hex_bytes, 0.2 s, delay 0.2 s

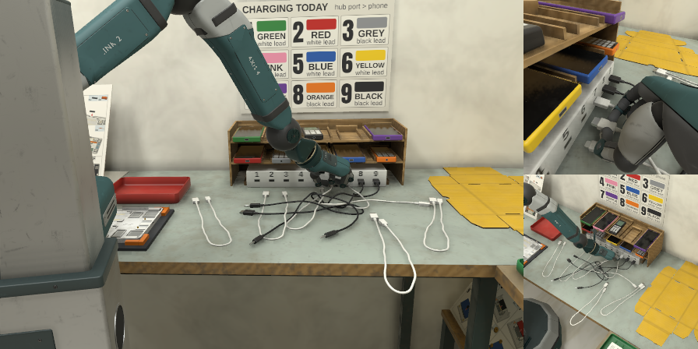R 167 345 1030, 5 83 55, 100 0 -9, 4, tips 19 33 107, 18 59 109, 6 45 63. Base. Camera 1178, -1 29 96, 100 3 0

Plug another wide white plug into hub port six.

8348038207C681F776FFF800800800800800800800800800800800800
